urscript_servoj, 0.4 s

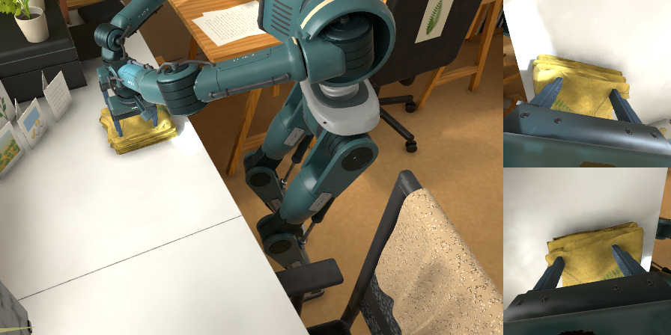R joints 64 32 -85 74 -104 73 118, 517 -175 67, -2 8 -100, -97 -24 0, 88. L joints 76 -1 -109 60 88 -58 -11, 489 -69 64, 3 -15 -99, 97 25 0, 88. Torso joints 433. Base. Camera 350 887 931, -13 -65 -75, -98 18 1
servoj([1.1206, 0.5574, -1.4863, 1.2853, -1.8223, 1.2731, 2.0615]) # right
rq_move(50) # right
servoj([1.3213, -0.0247, -1.9108, 1.0552, 1.5433, -1.0133, -0.1966]) # left
rq_move(51) # left
set_torso([0.433])
set_base([0.000, 0.000, 0.0000])

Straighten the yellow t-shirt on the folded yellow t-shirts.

servoj([1.1159, 0.5737, -1.4890, 1.3172, -1.8289, 1.2716, 2.0783]) # right
servoj([1.3242, -0.0189, -1.9155, 1.0841, 1.5317, -1.0102, -0.1691]) # left
set_base([0.000, 0.000, 0.0002])
